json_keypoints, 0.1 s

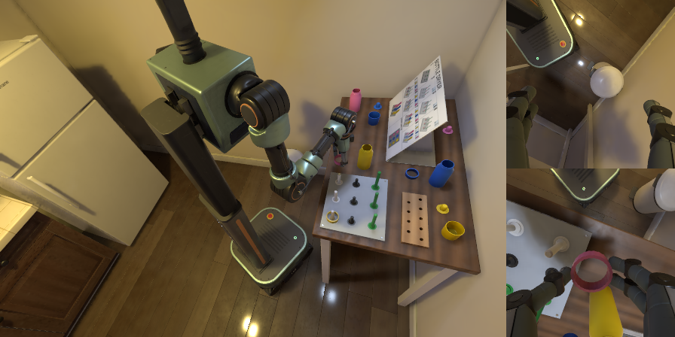R 378 -262 111, 0 0 -100, 62 78 0, 42, tips 0 -30 145, 12 29 146, -12 29 146. L 346 258 122, 0 0 -100, 50 87 -1, 126, tips 0 75 145, 12 -74 147, -12 -74 147. Base. Camera -219 -645 994, 28 57 -77, 72 -66 -23
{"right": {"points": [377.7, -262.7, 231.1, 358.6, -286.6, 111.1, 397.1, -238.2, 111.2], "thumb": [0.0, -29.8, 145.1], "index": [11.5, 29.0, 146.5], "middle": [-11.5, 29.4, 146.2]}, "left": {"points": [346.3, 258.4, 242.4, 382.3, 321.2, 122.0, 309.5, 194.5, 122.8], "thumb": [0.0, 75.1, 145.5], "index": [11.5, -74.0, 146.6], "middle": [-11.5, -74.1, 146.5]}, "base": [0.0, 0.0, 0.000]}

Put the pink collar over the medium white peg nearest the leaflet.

{"right": {"points": [349.8, -282.1, 229.3, 334.8, -299.8, 109.3, 364.9, -263.9, 109.4], "thumb": [0.0, -18.8, 142.3], "index": [11.5, 21.5, 145.0], "middle": [-11.5, 21.8, 144.8]}, "left": {"points": [346.3, 258.6, 242.4, 382.3, 321.4, 122.1, 309.5, 194.7, 122.8]}, "base": [0.1, 0.0, 0.000]}
